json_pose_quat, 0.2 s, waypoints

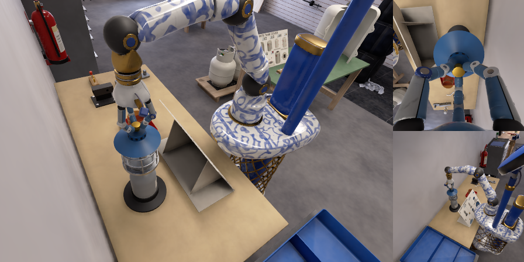R 558 100 399, -1 0 -100, 92 -40 -1, 21, tips 0 -18 146, 16 9 146, -16 10 146. Base. Camera 616 558 839, -35 -61 -71, -91 40 10
{"arm": {"position": [0.558, 0.100, 0.399], "rotation": [0.003, -0.837, -0.547, 0.001], "gripper": 0.021, "thumb": [0.000, -0.018, 0.146], "index": [0.016, 0.009, 0.146], "middle": [-0.016, 0.010, 0.146]}, "base": [0.000, 0.000, 0.000]}

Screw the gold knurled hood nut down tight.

{"arm": {"position": [0.557, 0.100, 0.400], "rotation": [0.003, -0.918, -0.396, 0.001], "gripper": 0.007, "thumb": [0.000, -0.013, 0.144], "index": [0.009, 0.005, 0.143], "middle": [-0.009, 0.004, 0.143]}}
